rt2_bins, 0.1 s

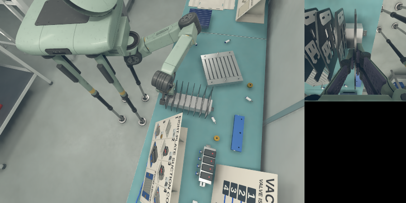R 451 -241 142, 5 25 -97, -98 19 0, 2. Base. Camera 501 -627 947, -15 37 -91, 99 8 -13

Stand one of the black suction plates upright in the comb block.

0 128 129 135 128 128 128 255 128 128 128
